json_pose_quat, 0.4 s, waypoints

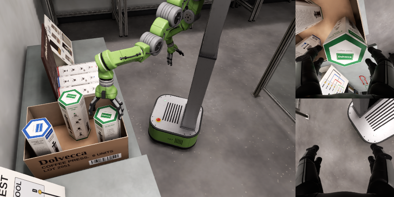R 125 -292 631, -39 -10 -92, 52 79 -31, 126, tips 18 -74 147, 18 74 147, -18 74 147, -18 -74 147. L 279 784 1021, -3 26 -97, -99 -14 0, 117, tips 18 67 147, 18 -67 147, -18 -67 147, -18 67 147. Base. Camera -63 1390 1821, 17 -68 -72, -96 -29 5
{"right": {"position": [0.125, -0.292, 0.631], "rotation": [0.172, -0.301, -0.931, 0.111], "gripper": 0.126, "thumb": [0.018, -0.074, 0.147], "index": [0.018, 0.074, 0.147], "middle": [-0.018, 0.074, 0.147], "ring": [-0.018, -0.074, 0.147]}, "left": {"position": [0.279, 0.784, 1.021], "rotation": [0.087, -0.749, 0.649, 0.098], "gripper": 0.117, "thumb": [0.018, 0.067, 0.147], "index": [0.018, -0.067, 0.147], "middle": [-0.018, -0.067, 0.147], "ring": [-0.018, 0.067, 0.147]}, "base": [0.000, 0.000, 0.000]}

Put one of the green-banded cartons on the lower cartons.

{"right": {"position": [0.125, -0.293, 0.630], "rotation": [0.173, -0.298, -0.933, 0.108]}, "left": {"position": [0.279, 0.783, 0.987], "rotation": [0.083, -0.749, 0.650, 0.099], "gripper": 0.088, "thumb": [0.018, 0.056, 0.147], "index": [0.018, -0.048, 0.148], "middle": [-0.018, -0.049, 0.148], "ring": [-0.018, 0.049, 0.148]}, "base": [0.000, -0.001, 0.000]}
